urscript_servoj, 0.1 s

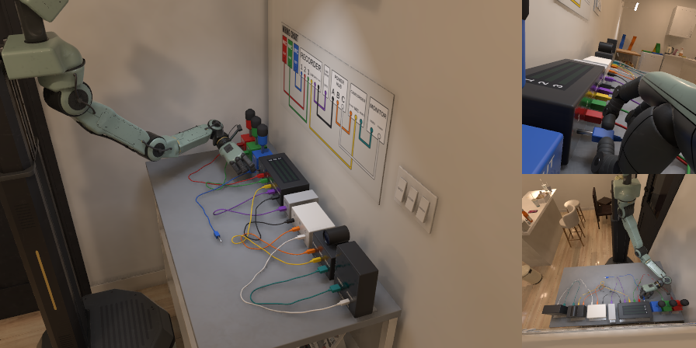R joints -31 38 49 -63 -100 129, 713 118 829, 44 -38 -81, -12 -92 36, 2, tips 26 40 128, 32 68 131, 8 54 76, -13 52 67. Torso joints 601. Base. Camera 212 -1566 1894, 26 81 -52, 95 -32 -1
servoj([-0.5403, 0.6581, 0.8594, -1.1074, -1.7497, 2.2493])
rq_move(251)
set_thumb([0.026, 0.040, 0.128])
set_index([0.032, 0.068, 0.131])
set_middle([0.008, 0.054, 0.076])
set_ring([-0.013, 0.052, 0.067])
set_torso([0.601])
set_base([0.000, 0.000, 0.0000])

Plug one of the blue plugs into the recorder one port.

servoj([-0.5376, 0.6698, 0.8374, -1.1054, -1.7418, 2.2586])
rq_move(255)
set_thumb([0.028, 0.056, 0.120])
set_index([0.028, 0.052, 0.120])
set_ring([-0.013, 0.051, 0.067])
set_base([0.000, 0.000, 0.0003])
